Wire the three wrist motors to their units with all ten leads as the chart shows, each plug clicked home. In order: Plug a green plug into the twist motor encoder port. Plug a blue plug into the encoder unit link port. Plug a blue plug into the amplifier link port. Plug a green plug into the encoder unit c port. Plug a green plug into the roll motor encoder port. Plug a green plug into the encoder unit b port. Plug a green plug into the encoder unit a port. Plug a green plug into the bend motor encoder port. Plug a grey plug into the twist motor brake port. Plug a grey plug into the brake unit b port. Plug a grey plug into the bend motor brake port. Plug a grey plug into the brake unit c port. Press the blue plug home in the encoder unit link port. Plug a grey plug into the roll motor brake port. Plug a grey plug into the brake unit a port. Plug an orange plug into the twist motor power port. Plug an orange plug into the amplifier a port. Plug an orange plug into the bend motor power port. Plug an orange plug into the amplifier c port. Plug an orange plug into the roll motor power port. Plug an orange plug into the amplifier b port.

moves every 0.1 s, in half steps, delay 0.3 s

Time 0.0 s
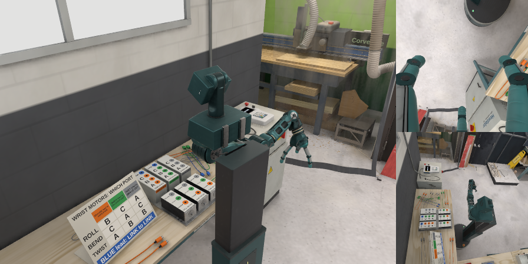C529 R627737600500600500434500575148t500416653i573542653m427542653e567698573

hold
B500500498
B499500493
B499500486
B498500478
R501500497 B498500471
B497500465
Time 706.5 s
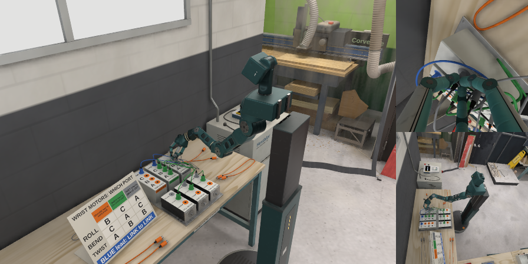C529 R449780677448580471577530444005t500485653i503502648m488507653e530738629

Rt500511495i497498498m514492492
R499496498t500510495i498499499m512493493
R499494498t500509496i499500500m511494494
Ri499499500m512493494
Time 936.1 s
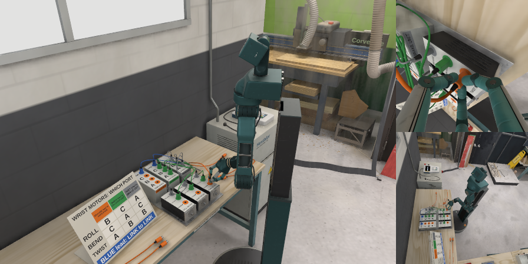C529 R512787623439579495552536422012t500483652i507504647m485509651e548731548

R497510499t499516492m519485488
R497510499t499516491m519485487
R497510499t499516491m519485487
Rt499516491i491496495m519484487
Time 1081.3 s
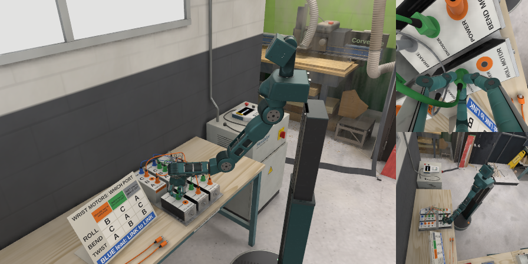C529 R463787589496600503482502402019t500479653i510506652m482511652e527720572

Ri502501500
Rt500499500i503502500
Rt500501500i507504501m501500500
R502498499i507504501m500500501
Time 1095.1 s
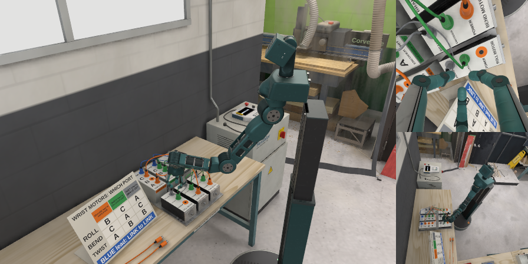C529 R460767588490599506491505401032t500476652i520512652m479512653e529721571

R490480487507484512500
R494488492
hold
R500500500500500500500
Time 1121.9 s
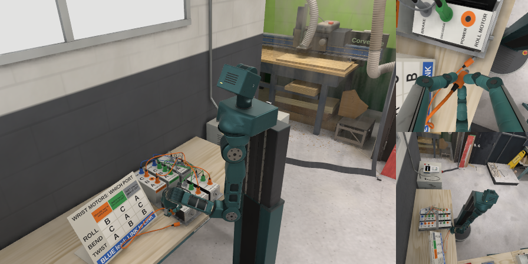C529 R458781551495596528553526419016t500481651i511506650m484509651e531753520

R520478528498514522500t499511495m511488492
R521480530498514522500t499511495m511487492
R521482530498514522500t499511495m511487492
R523482529498516522500t499511495m511487492
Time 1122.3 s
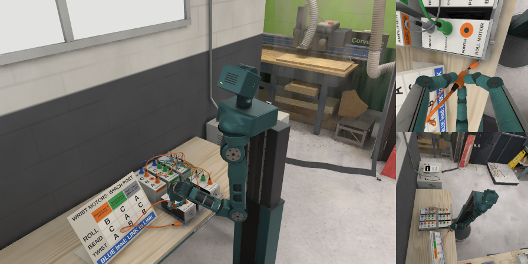C529 R461776557481595527539532414016t500481651i511506649m484509651e539753520

R525484529498516522500t499511495m511487492
R525488529498518522500t499511495i500500501m511487492
R526496530498518520500t499511495m511487492
R526502532498518520500t499511495m511487492
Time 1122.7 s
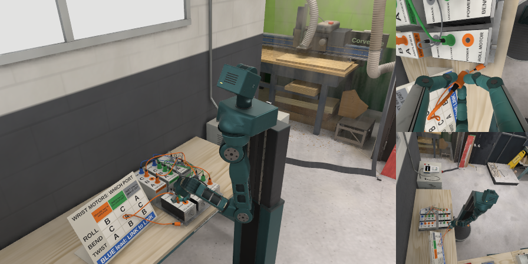C529 R466772564469591528524536410016t500481651i511506649m484509651e546752517

R525508533498518520500t499511495m511487492
R525514533495520519500t499511495m511487492
R523522534494520518500t499511495m511487492
R518526534494518518500t499511495i499500499m511487492
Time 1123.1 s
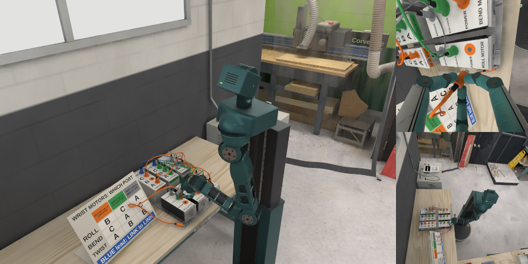C529 R471771570459586531507536407016t500481651i511506650m484509651e552750512

R514522524497514514500t499511495m511487492
R509514516498510510500t499511495m511487492
R505506507t499511495m511487492
Rt499511495m511487492
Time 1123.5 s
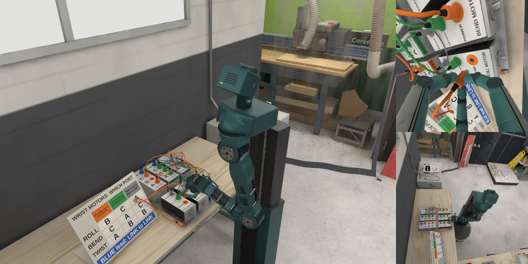C529 R475776577452582533490532406016t500481651i511506650m484509651e553749505

R500500500t499511495m511487492
Rt499511495m511487492
Rt499511495m511487492
R500504500t499511495m511487492
R498510501501500502500t499511495m511487492
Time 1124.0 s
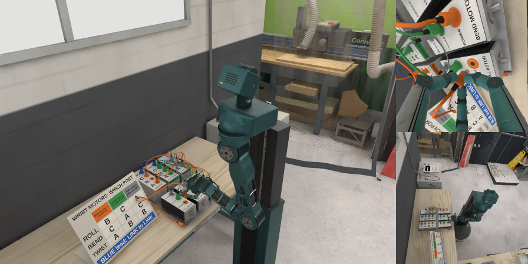C529 R476777579451580534486531406017t500481651i511506650m484509651e553749504

R498512501t499511495m511487492
R500512500501498502500t499511495m511487492
R500510500501498502500t499511495m511487492
R499510498t499511495m511487492
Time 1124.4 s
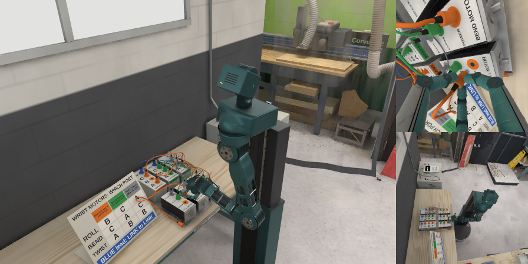C529 R475778579451580534486531406017t500481651i511506650m484509651e553749503

R499510498501500502500t499511495m511487492
R498510501t499511495m511487492
R498508501t499511495m511487492
R498506501t499511495m511487492
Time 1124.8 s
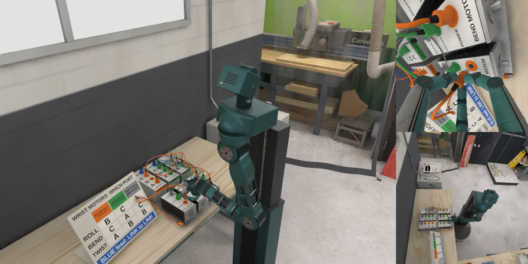C529 R475781579449579534486531406017t500481651i511506650m484509651e554748503

R500508500t499511495m511487492
R500508500t499511495m511487492
R500506500t499511495m511487493
Rt499511495m511487493
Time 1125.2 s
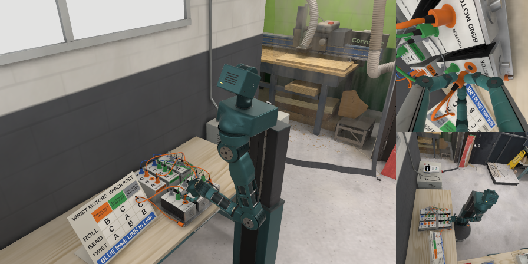C529 R475782579449579534486531406016t500481651i511506650m484509651e554748503

Rt499511495m511487492
Rt499511495m511487492
Rt499511495m511487492
Rt499511495m511487492
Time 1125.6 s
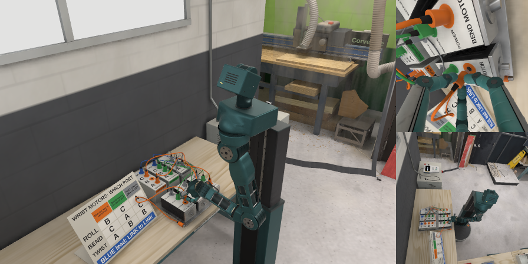C529 R475783579449579534486531406016t500481651i511506650m484509651e554748503

R502500499t499511495m511487492
R502502499t499511495m511487492
Rt499511495m511487492
R502502499t499511495m511487492
R503502501t499511495m511487492
R503502501t499511495m511487492
R502502499t499511495m511487492
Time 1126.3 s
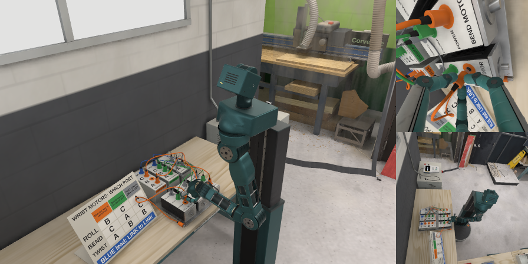C529 R475784579449579534486531406016t500481651i511506650m484509651e554748502

Rt499511495m511487492
R500502500t499511495m511487492
Rt499511495m511487492
R498502501t499511495m511487492
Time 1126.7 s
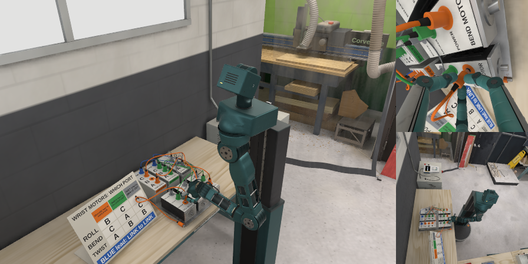C529 R476784579449579534486531406016t500481651i511506650m484509651e554748502

R498502501t499511495m511487492
R500502500t499511495m511487492
Rt499511495m511487492
R502502499t499511495m511487492
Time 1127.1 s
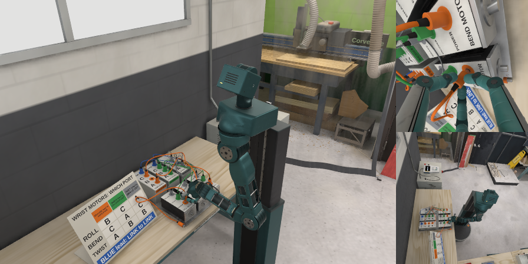C529 R476785579449579534486531406016t500481651i511506650m484509651e554748502

R500502500t499511495m511487492
R500502500t499511495m511487492
Rt499511495m511487492
R500502500t499511495m511487492
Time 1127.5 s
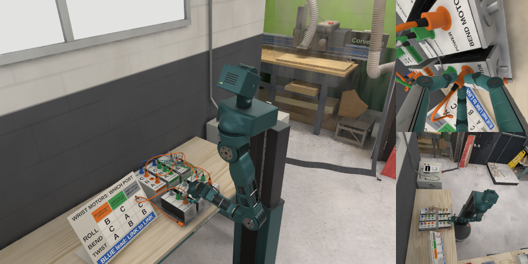C529 R476785579449579534486531406016t500481651i511506650m484509651e555748502

R500504500t499511495m511487492
R500504500t499511495m511487492
R500504500t499511495m511487492
R500506500t499511495m511487492
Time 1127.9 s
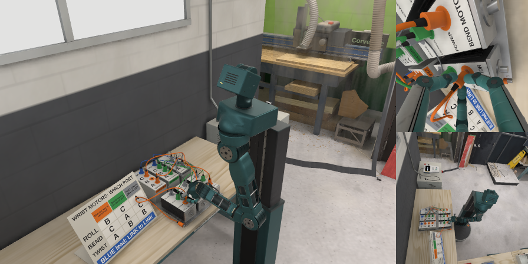C529 R475786579449579534486531406016t500481651i511506650m484509651e554748502

Rt499511495m511487492
Rt499513494i497498499m513486491
R500504500t499514494i495497498m515485490
Rt499515493i494496497m516484489
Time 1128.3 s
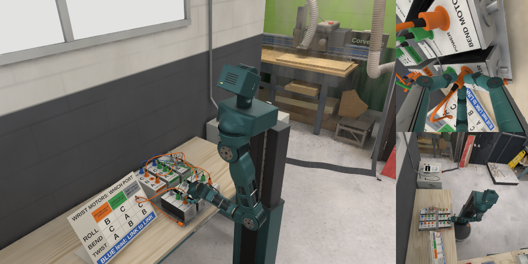C529 R475786579449579534486531406016t500481651i511506650m484509651e554748502

R500500500t499515493m516484489
Rt499514493m516484489
Rt499514493m515484489
Rt499514493m515484489
Rt499514493i495497497m515484488
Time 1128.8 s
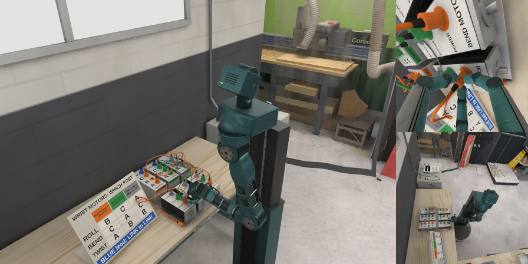C529 R476786579449579534486531406016t500482651i510506650m484509651e555748502

Rt499514493m515484488
Rt499513494i499499500m513485491
Rt499511495i501500500m511487492
R500500500t499512495m512487492
R500502500t499512495m512487492
R500504500t499512495i499500500m512487492
Rt499512494m512487492
R500504500t499513494i498499500m513486491
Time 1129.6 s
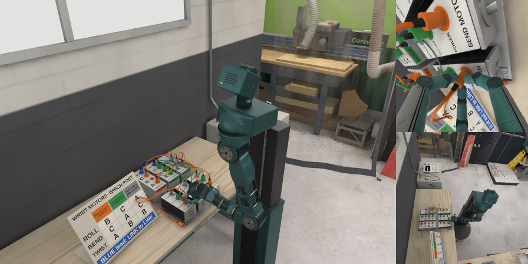C529 R476786579449579534486531406016t500481651i511506650m484509651e555748502

R500504500t499514493i496498498m514485490
R500506500t499515492i494496497m516484488
Rt499516492i493496496m517483488
R498508501t499515493m517483488
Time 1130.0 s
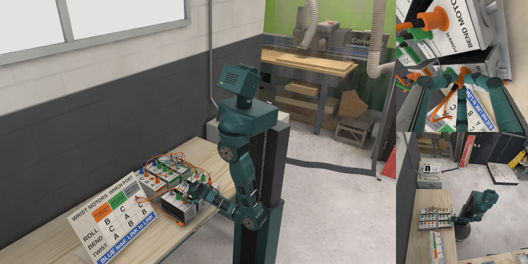C529 R476786579449579534486531406016t500482651i511506650m484509651e555748502

Rt499515493m516483489
Rt499515493m517483488
R498508501t499515493i494497497m517483488
R498510501t499515493m517483488
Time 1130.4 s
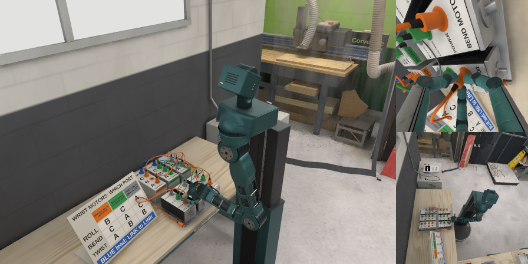C529 R476787579449579534486532406015t500482651i510506649m484509651e555748502

R498510501t499515493m517483488
R496512502t499515493m517483488
Rt499515493m517483488
R498514501t499515493m517483488
Rt499515493i495497498m516483488
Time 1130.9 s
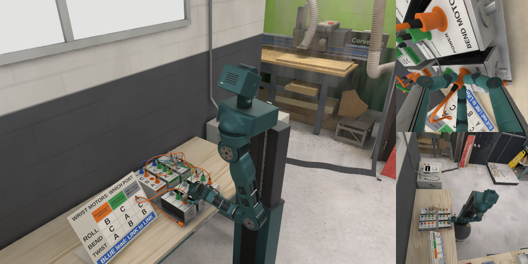C529 R476787579449579534486532406015t500482651i510506649m484509651e555748502

R498510501t499515493m516483488
R496510502t499515493m516482488
R496510502t499515493m516482488
R496512502t499515493m516482488
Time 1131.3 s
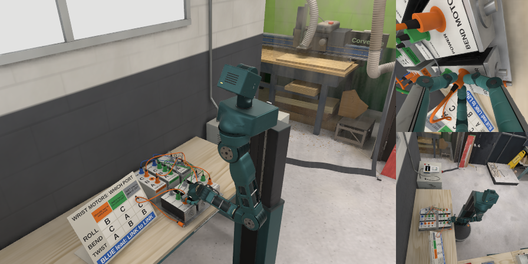C529 R476788579449579534486532406015t500482651i510506649m485509651e555748502

Rt499515493i496497498m516482488
R496512502t499515492m516482487
Rt499515492m516482487
Rt499515492m516482487
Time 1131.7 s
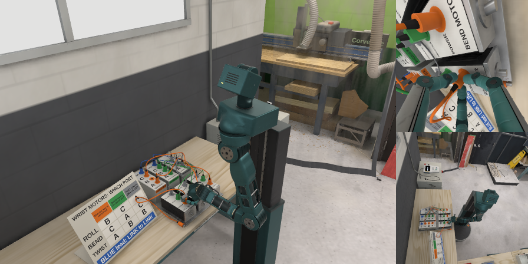C529 R476788579449579534486532406015t500482651i510506649m485509651e555748502

R498512501t499515493i496498499m516482488
Rt499515493m515482488
Rt499515493i497498499m516482488
Rt499516493m516482488
Rt499516492m516482488
Rt499516492m516482488
R498510501t499516492m516482488
R498508501t499516492m515482488
R500506500t499515493m516482488
R501504502t499515492m515482488
Rt499516492m515482488
R501502502t499516492m515482489
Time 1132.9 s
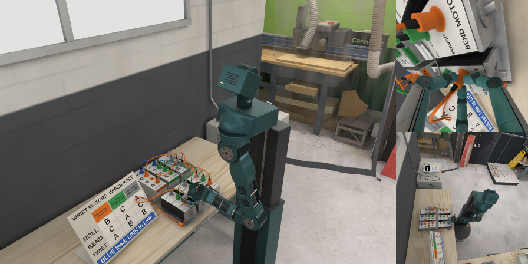C529 R476788579449579534486532406015t500481651i510506649m485509650e555748502

R501500502t499515493m515482489
R501498502t499515493i497497499m515482489
R501496502t499516492i497497499m514482489
Rt499517491i497497498m515482488
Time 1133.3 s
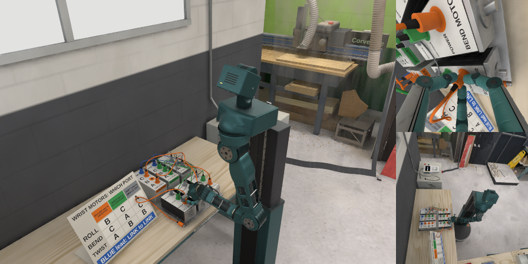C529 R476788579449579534486531406015t500482651i510506649m485509651e555748502

R501496502t499517492i497497498m515482488
Rt499516492i497497498m515482488
Rt499515492i497497498m514483489
R500496500t499515492i497497498m514483489
Rt499516492i497497498m514483489
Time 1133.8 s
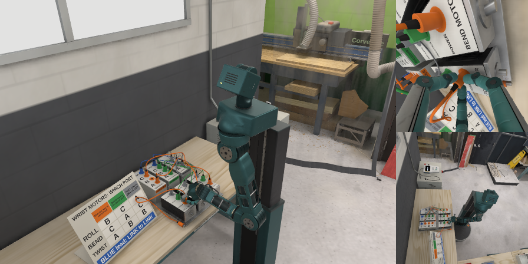C529 R476788579449579534486531406015t500482651i510506650m485509651e554748502

Rt499516492i497497498m515482488
Rt499515492i497497498m514483489
Rt499515492i497497498m514483489
Rt499515492i497497498m514483489
Rt499516492i497497498m515482488
Rt499516492i497497498m515482488
R502498499t499515492i497497498m514483489
R502500499t499512494i498497498m513489492
Rt500505498i499499499m504494497
Rt500499500i501500500m499500500
R502494499t500499500i502501501
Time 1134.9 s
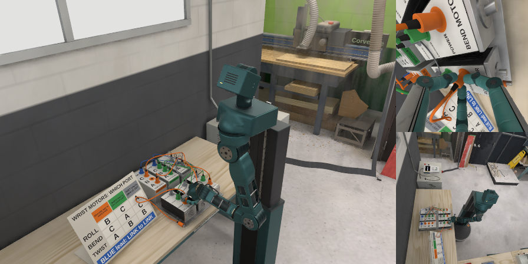C529 R476788579449579534486531406015t500482651i510506650m485509651e555748502

R504488498t500498500m499501500
R504486498i502501500
R506486498i502501500
R510486492i504503501m498501500
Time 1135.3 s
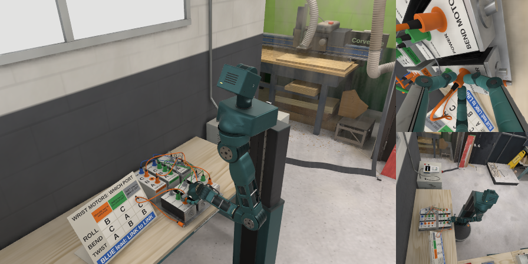C529 R476787579449579534486531406018t500479652i511506650m483510651e555748502

R512486486t500498500i507504501
R514486486i507504502m497502501
R512486486t500498501
R509492490i503502502
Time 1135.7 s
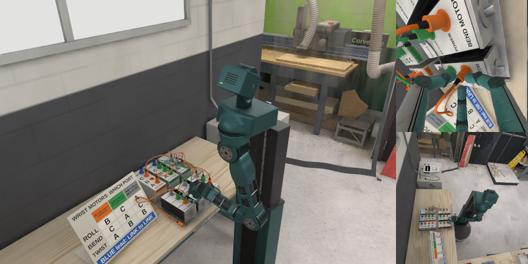C529 R477784578449579534486531406022t500479652i514508650m482510651e556747501

Ri502501501
hold
hold
R495494493499498492500t500499500m499501500
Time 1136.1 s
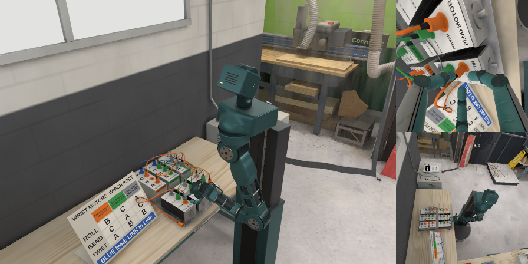C529 R480782575449579534486531406030t500476653i520512652m480512652e559746499

R491490484496496484500i501501500
R490488482494494481500
R490490482494494481500t500499500m499501500
R489488483493494479500
R489490483493496479500t500499500
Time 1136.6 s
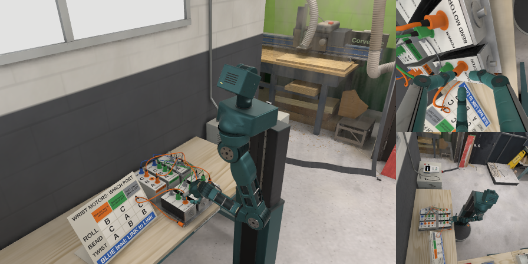C529 R479781574453582532489531406032t500476653i521512653m479512652e559747502

R487492484494494476500i501500500
R486494482494494476500
R484496483492494475500
R485498485491494473500t500499500i501501500m499501500
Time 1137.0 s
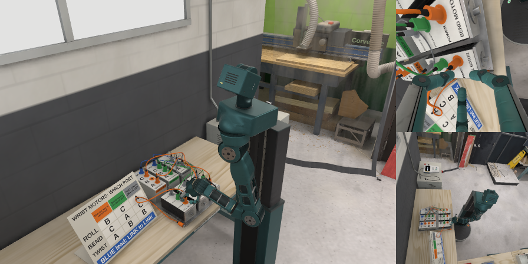C529 R477779570464589527497528404034t500475653i522513653m478513652e554749509

R483498485491492473500
R483500485493492473500t500499500
R480502484492492471500
R480504484491492469500t500499500i501501500m499501500
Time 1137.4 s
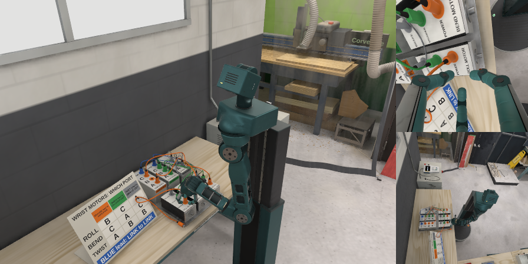C529 R474778566480596522506523403035t500474653i523513653m478513652e544752516

R480506484491492469500
R482508482491492469500t500499500
R483510479490494472500
R484514478490494472500
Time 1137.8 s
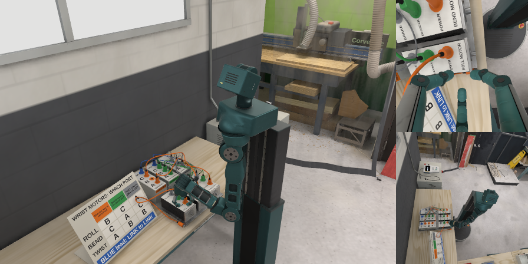C529 R471778563500599516516516403037t500473653i523514653m477513652e531753520

R485514480491492469500
R485514480491492469500
R486516482492492471500
R487518484491492473500
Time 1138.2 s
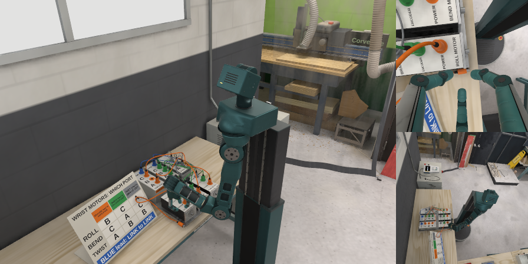C529 R468781558521597510523505403039t500472653i524514653m476514652e519752523

R488520486492494475500
R489522489494494474500
R491524493494494474500
R495528498493494477500
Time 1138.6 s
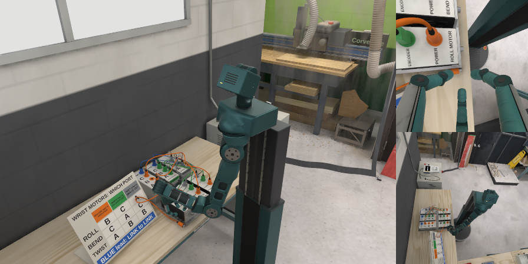C529 R466784554542591507529494404039t500472653i524514653m476514652e509750524

R497530503493494479500
R498530510495494483500
R500528511495496489500
R503528512498498494500
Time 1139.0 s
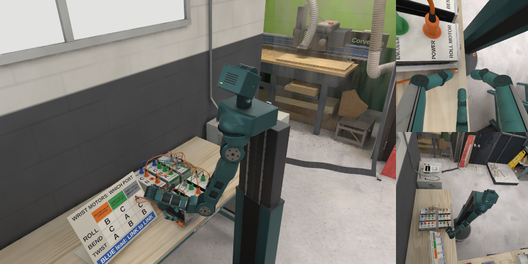C529 R464789553558581505531483406039t500472653i524514653m476514652e501748524

R503516507
R501506502500500500500
hold
R500500500
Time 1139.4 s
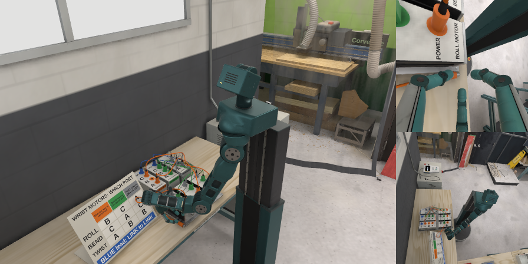C529 R465795555566575504532477408039t500472653i524514653m476514652e498746526

hold
R501504502
R499510503500498500500
R499512503
R499510503500498500500
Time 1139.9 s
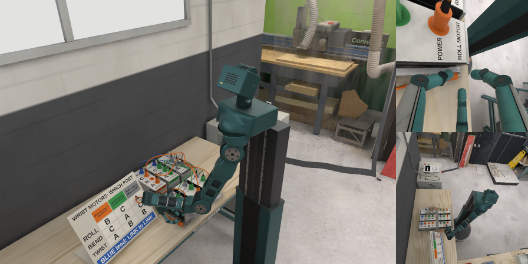C529 R465796555566575504532477408039t500472653i524514653m476514652e498746526

R501512502500498500500
R501512502
R501512502500498500500
R499510503
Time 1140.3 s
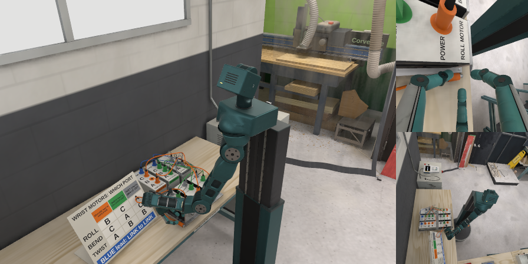C529 R465798556566575505533477408039t500472653i524514653m476514652e497746526

R499512503500498500500
R499512503
R501512502501498502500
R501510502
